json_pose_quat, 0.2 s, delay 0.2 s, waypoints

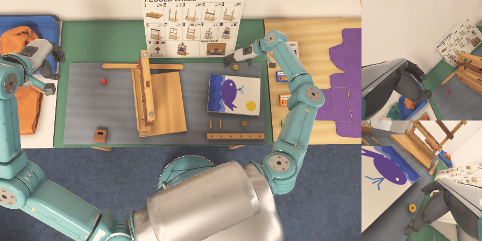R 515 -417 59, 0 0 -100, 38 93 0, 96, tips 15 -10 124, 24 105 125, 7 105 125. L 560 223 508, 0 0 -100, -91 42 0, 33, tips 15 -23 125, 24 -70 125, 7 -71 126. Base. Camera 188 13 1154, 16 -7 -98, -38 -93 0
{"right": {"position": [0.515, -0.417, 0.059], "rotation": [0.002, -0.192, -0.981, 0.000], "gripper": 0.096, "thumb": [0.015, -0.010, 0.124], "index": [0.024, 0.105, 0.125], "middle": [0.007, 0.105, 0.125]}, "left": {"position": [0.560, 0.223, 0.508], "rotation": [0.001, -0.537, 0.844, 0.001], "gripper": 0.033, "thumb": [0.015, -0.023, 0.125], "index": [0.024, -0.070, 0.125], "middle": [0.007, -0.071, 0.126]}, "base": [0.000, 0.000, 0.000]}

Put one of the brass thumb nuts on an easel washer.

{"right": {"rotation": [0.000, -0.188, -0.982, -0.002], "gripper": 0.061, "thumb": [0.016, 0.012, 0.124], "index": [0.024, 0.084, 0.126], "middle": [0.007, 0.084, 0.125]}, "left": {"position": [0.560, 0.223, 0.507], "rotation": [0.001, -0.532, 0.847, 0.003], "thumb": [0.016, -0.023, 0.125], "index": [0.024, -0.071, 0.125]}, "base": [0.000, 0.000, 0.001]}
